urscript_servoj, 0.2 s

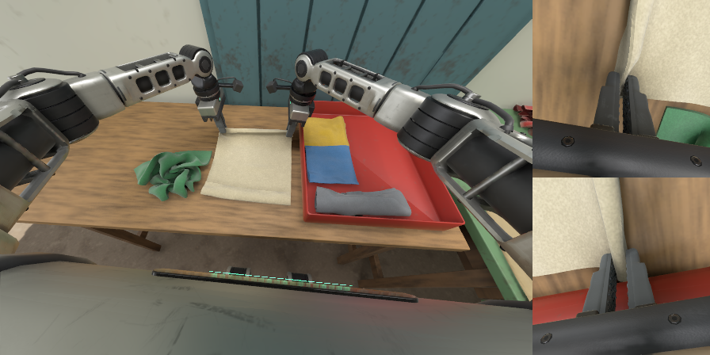R joints 73 7 -79 50 77 -81 -50, 561 -32 847, 0 13 -99, 100 3 0, 12. L joints 73 30 -82 63 82 -80 -56, 557 194 846, 0 -10 -99, -100 -3 0, 6. Torso joints 410. Base. Head 5 58. Camera 109 6 1269, 53 5 -85, 9 -100 0
servoj([1.2737, 0.1198, -1.3746, 0.8714, 1.3473, -1.4138, -0.8808]) # right
rq_move(228) # right
servoj([1.2819, 0.5248, -1.4245, 1.1052, 1.4344, -1.4045, -0.9799]) # left
rq_move(242) # left
set_torso([0.410])
set_base([0.000, 0.000, 0.0000])
set_head([0.0882, 1.0109])

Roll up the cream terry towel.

servoj([1.3197, 0.1655, -1.3448, 0.9790, 1.3587, -1.4824, -0.8223]) # right
rq_move(235) # right
servoj([1.3324, 0.5731, -1.3970, 1.2082, 1.4463, -1.4747, -0.9271]) # left
rq_move(244) # left
set_base([0.000, 0.000, -0.0002])
